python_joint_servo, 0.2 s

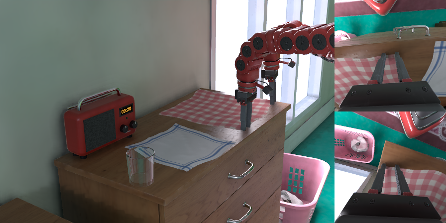R joints 45 7 32 23 63 -39 -9, 245 -550 874, -8 6 -100, 53 84 0, 27. L joints -40 25 -10 1 -5 -27 15, 445 -311 873, 0 -1 -100, 71 70 0, 26. Torso joints 774. Camera 961 1155 1504, -15 -93 -35, -99 16 -3
right.servo_j([0.779, 0.117, 0.550, 0.407, 1.106, -0.681, -0.165])
right.gripper.move(0.027)
left.servo_j([-0.702, 0.442, -0.172, 0.015, -0.083, -0.464, 0.262])
left.gripper.move(0.026)
torso.move(0.774)

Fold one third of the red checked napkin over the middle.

right.servo_j([0.780, 0.113, 0.547, 0.411, 1.106, -0.681, -0.142])
right.gripper.move(0.017)
left.servo_j([-0.773, 0.443, -0.130, 0.013, -0.059, -0.463, 0.248])
left.gripper.move(0.016)
